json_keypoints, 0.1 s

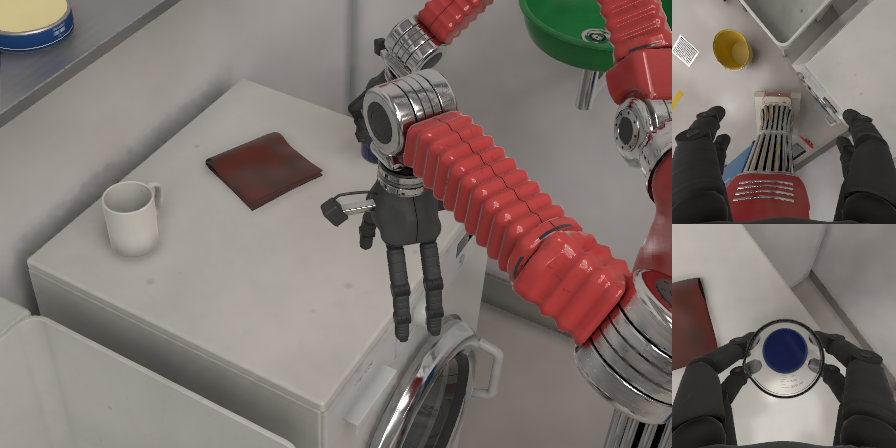R 311 -643 920, 7 -42 -91, -98 -18 0, 54, tips 19 -34 146, 18 36 146, -18 38 146, -18 -37 146. L 467 -60 1144, 0 0 -100, 0 -100 0, 126, tips 18 74 147, 18 -74 147, -18 -74 147, -18 74 147. Camera 745 720 1973, -19 -72 -67, -97 24 1
{"right": {"points": [302.3, -592.7, 1029.0, 347.8, -636.1, 920.3, 274.7, -649.4, 920.4], "thumb": [18.9, -34.3, 146.4], "index": [18.4, 36.0, 146.3], "middle": [-18.4, 37.5, 146.1], "ring": [-18.4, -36.7, 146.5]}, "left": {"points": [467.0, -59.8, 1263.7, 467.0, -133.0, 1143.7, 466.7, 13.1, 1143.6], "thumb": [18.4, 74.0, 146.6], "index": [18.4, -74.1, 146.5], "middle": [-18.4, -74.1, 146.5], "ring": [-18.4, 74.1, 146.5]}}

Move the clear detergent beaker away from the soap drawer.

{"right": {"points": [301.7, -592.7, 1026.7, 340.1, -637.5, 918.0, 281.3, -648.1, 918.0], "thumb": [18.6, -24.0, 144.7], "index": [19.4, 15.4, 142.3], "middle": [-17.4, 18.9, 142.3], "ring": [-17.4, -14.5, 141.4]}, "left": {"points": [466.9, -59.5, 1263.7, 466.9, -132.7, 1143.8, 466.7, 13.4, 1143.7]}}
